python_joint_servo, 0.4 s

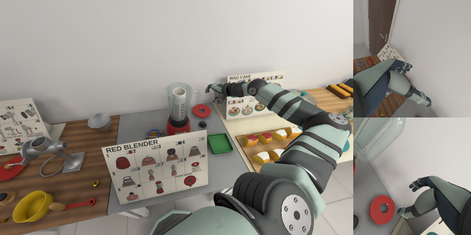R joints 120 87 59 95 34 6 -85, 543 -491 232, 31 -1 -95, 95 -1 31, 57, tips 12 4 104, 20 74 105, 6 74 105, -8 34 56. L joints 168 47 67 80 73 -23 30, 491 262 693, 55 -77 -33, -70 -64 32, 81, tips 13 10 103, 18 -89 104, 3 -89 105, -11 -90 102. Torso joints 798. Base. Head -28 49. Camera 122 -38 709, 58 -31 -75, -48 -88 0
right.servo_j([2.089, 1.522, 1.033, 1.657, 0.594, 0.108, -1.478])
right.gripper.move(0.057)
right.move_thumb(0.012, 0.004, 0.104)
right.move_index(0.020, 0.074, 0.105)
right.move_middle(0.006, 0.074, 0.105)
right.move_ring(-0.008, 0.034, 0.056)
left.servo_j([2.928, 0.829, 1.175, 1.395, 1.283, -0.407, 0.530])
left.gripper.move(0.081)
left.move_thumb(0.013, 0.010, 0.103)
left.move_index(0.018, -0.089, 0.104)
left.move_middle(0.003, -0.089, 0.105)
left.move_ring(-0.011, -0.090, 0.102)
torso.move(0.798)
base.move(0.000, 0.000, 0.000)
head.move(-0.497, 0.849)

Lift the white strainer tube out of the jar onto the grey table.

right.servo_j([2.237, 1.682, 1.163, 1.946, 0.691, 0.237, -1.438])
right.move_thumb(0.012, 0.003, 0.104)
right.move_middle(0.005, 0.074, 0.105)
left.servo_j([2.927, 0.828, 1.175, 1.395, 1.282, -0.406, 0.530])
head.move(-0.495, 0.849)
